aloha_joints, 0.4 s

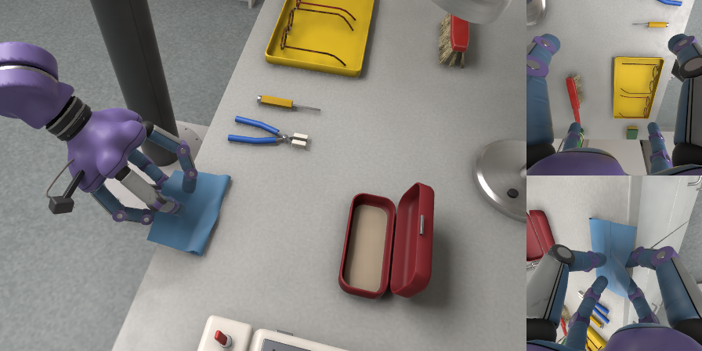R joints -4 59 104 82 -62 -127, 618 -472 26, 61 21 -77, -74 50 -45, 40, tips 0 -30 176, 29 0 176, 0 29 176, -29 0 176. L joints 91 -23 19 125 142 -147, 736 -40 297, 0 0 -100, -42 -91 0, 195, tips 0 110 179, 110 0 179, 0 -110 179, -110 0 179. Camera 952 -718 622, -33 49 -81, 83 55 0
[1.597, -0.402, 0.327, 2.181, 2.484, -2.570, 1.00, 0.000, 0.110, 0.179, 0.110, 0.000, 0.179, 0.000, -0.110, 0.179, -0.110, 0.000, 0.179, -0.067, 1.037, 1.807, 1.429, -1.090, -2.209, 0.20, 0.000, -0.030, 0.176, 0.029, 0.000, 0.176, 0.000, 0.029, 0.176, -0.029, 0.000, 0.176]

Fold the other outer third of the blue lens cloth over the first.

[1.599, -0.402, 0.322, 2.185, 2.480, -2.566, 1.00, 0.000, 0.110, 0.179, 0.110, 0.000, 0.179, 0.000, -0.110, 0.179, -0.110, 0.000, 0.179, -0.072, 1.040, 1.807, 1.429, -1.084, -2.211, 0.18, 0.000, -0.028, 0.179, 0.027, 0.000, 0.179, 0.000, 0.027, 0.179, -0.026, 0.000, 0.179]
